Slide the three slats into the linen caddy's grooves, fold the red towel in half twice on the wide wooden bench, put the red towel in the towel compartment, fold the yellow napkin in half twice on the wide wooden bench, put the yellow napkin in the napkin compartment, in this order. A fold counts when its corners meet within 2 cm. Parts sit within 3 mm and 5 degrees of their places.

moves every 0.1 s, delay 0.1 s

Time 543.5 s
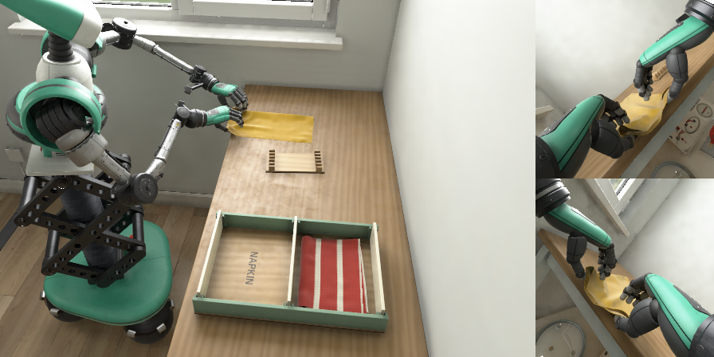C541 R468738597551582525574443536031t515523624i521569625m504569625r487568622l472571609e404726494 L471738621549582471430557542008t517458619i521439623m504432624r487431621l473429609e358678666

R497501499500500501500i500494500m500493500r500494500l500495500 L497500501t500497500i500504500m500505500r500506500l500506500
R497501499m500495500r500494500l500495500 L497500501501501500500t500496499i500505499m500505499r500505500
R497501499499500501500i500496500m500495500r500494500l500495500 L497501502501500501500t500493498i500506499m500505499r500505500l500504500
R498501498i500495500m500495500r500494500l500494500 L498501502t500492497i499507498m500505499r500504500l500504500
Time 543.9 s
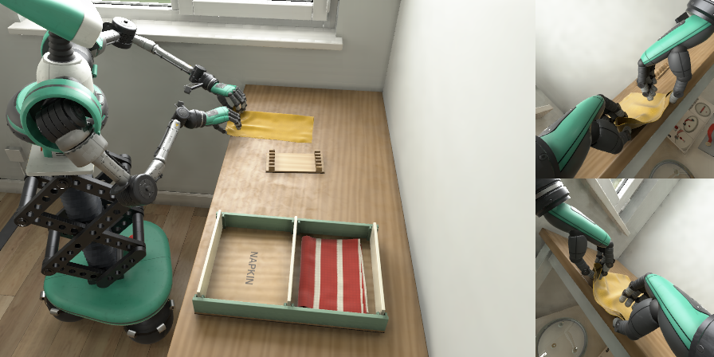C541 R467739596550583524575445536026t515520624i521562625m504561625r487560622l472564609e404726493 L470739622548583471429555543000t517455619i521441623m504439623r487438621l473436609e358677667

R498501499m500495500r500494500l500494500 L499501501t500491497i499508498
Ri500495500m500495500r500494499l500494500 L499500501t501489495i499510497m500504499r500503500l500503500
Ri500495500m500495500r500494499l500494500 Lt501488495i500511497m500504500
Ri500495500m500495500r500494500l500494500 Lt501486494i500512496m500505499r500503500l500503500
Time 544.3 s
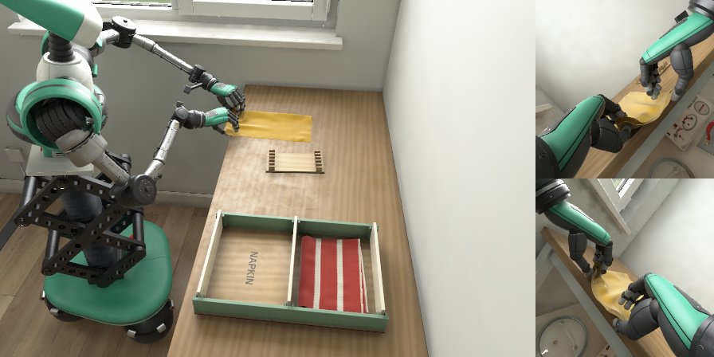C541 R467739596549584524575445537021t515520624i521557625m504555625r487553621l472557610e403726493 L469739622547583472428555543000t517454620i521442624m504441623r487442621l473440609e357677667

Ri500495500m500495500r500495500l501494500 Lt502484493i500513496m501506499
Ri500495500m500495500r500496500l501494500 Lt502483492i499514495m501507498r500503500l500503500
Ri500495499m500495499 Lt502482491i499516494m501508497
Ri500494499m500496500 L500500500t502480489i498517493r500503500l500503500
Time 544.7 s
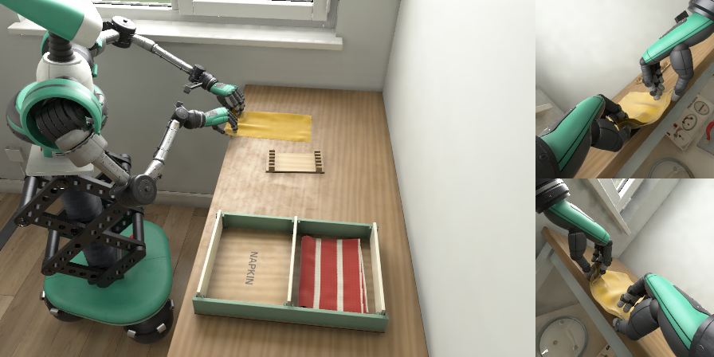C541 R467739596549584524575445537016t515520624i521552626m504550626r487548622l472550610e403726493 L470739622547583472428555543000t517454620i521442625m505442624r487444622l473443609e357677667

Rt501515498i500495498m500498499 Lt502479489i499518493m500509497
Rt502528493i499490495m500495497 Lt502478488m500509496
Rt503539487i498484492m501491495 Lt503476487i499519492m500509496
Rt499500501i500503501m500501500 Lt503475486i497520491m500510495r500501500l500501500
